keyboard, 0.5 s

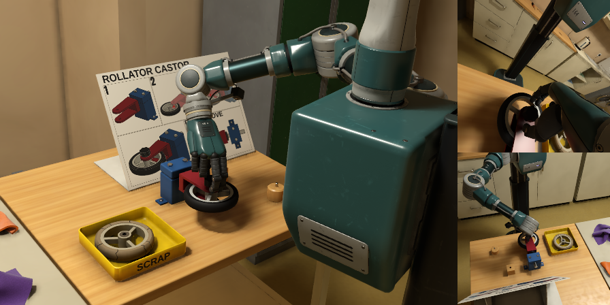R -7 606 1108, -1 100 -1, 36 0 -93, 47, tips 15 15 124, 23 77 125, 6 78 125, -10 40 66, -21 39 60. Base. Camera 1538, 2 44 90, 100 -5 0

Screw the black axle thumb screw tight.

> r1 w1 q54
